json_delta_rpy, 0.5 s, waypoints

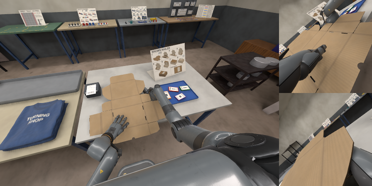R 688 -100 862, 13 98 -17, 99 -13 1, 13, tips 17 32 124, 25 61 125, 6 61 125, -14 62 121. L 362 53 826, 14 -8 -99, -88 45 -16, 26, tips 60 -102 74, 33 -139 101, 6 -151 103, -22 -144 98. Base. Head -14 49. Camera 126 -19 1459, 64 -16 -75, -25 -97 0

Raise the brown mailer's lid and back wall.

{"right": {"position": {"x": -7.9, "y": -8.1, "z": 17.4}, "rotation": {"roll": -2.9, "pitch": 0.2, "yaw": -0.1}, "grip": 0.12, "thumb": {"thumb_x": 0.0, "thumb_y": 0.8, "thumb_z": 0.0}, "index": {"index_x": 0.1, "index_y": -0.1, "index_z": 0.0}, "middle": {"middle_x": 0.0, "middle_y": -0.6, "middle_z": -0.7}, "ring": {"ring_x": -0.4, "ring_y": -0.1, "ring_z": 0.0}}, "left": {"position": {"x": -0.4, "y": 2.2, "z": -43.7}, "rotation": {"roll": 0.0, "pitch": 0.0, "yaw": -0.9}, "thumb": {"thumb_x": -2.9, "thumb_y": -0.8, "thumb_z": 0.4}, "index": {"index_x": 0.6, "index_y": -2.3, "index_z": -3.5}, "middle": {"middle_x": 0.0, "middle_y": -1.9, "middle_z": -2.1}, "ring": {"ring_x": 0.0, "ring_y": -0.5, "ring_z": -0.6}}, "base": {"forward": 0.1, "left": 0.0, "turn_left": 0.0}, "head": {"pan": -0.1, "tilt": 0.0}}
